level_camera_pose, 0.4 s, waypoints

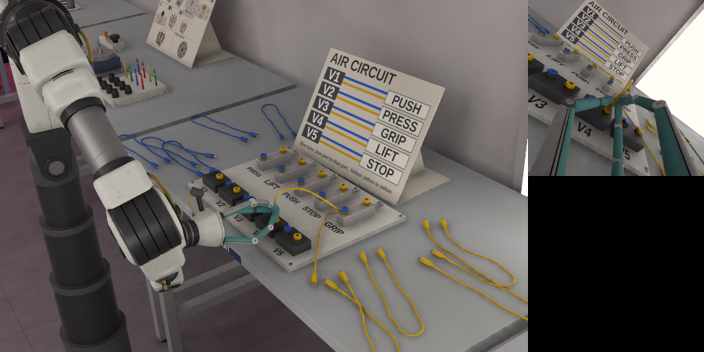R -38 837 1364, 84 14 53, 55 -11 -83, 5, tips 0 -11 198, 7 7 197, -1 6 197. Base. Camera 902, -3 48 88, 100 7 0
R490709591584514553555489417005t500500500i500500500m500500500 B500500500

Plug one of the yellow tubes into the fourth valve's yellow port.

R490712590583516553555488417033t500528488i470480483m524481484
